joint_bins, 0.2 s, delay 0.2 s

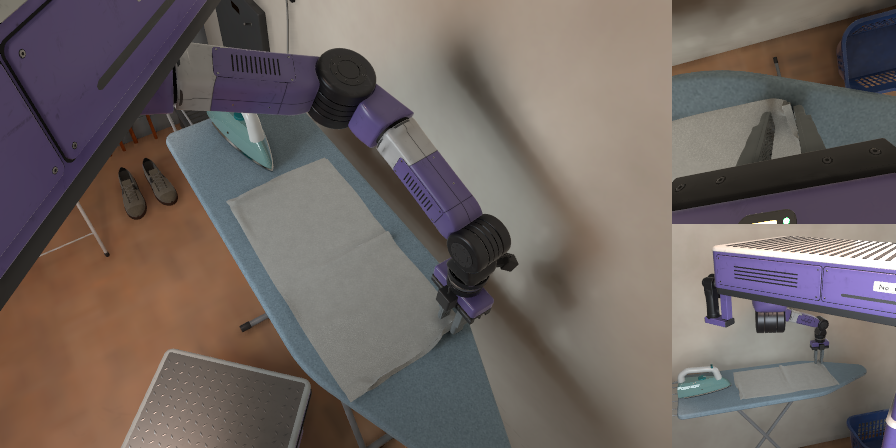R joints 56 76 106 71 98 70 95, 310 -594 900, 0 -1 -100, -71 -70 1, 27. Torso joints 559. Camera -186 -484 1814, 59 15 -79, 23 -97 -1

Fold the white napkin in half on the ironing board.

137 129 125 117 124 131 131 156 128
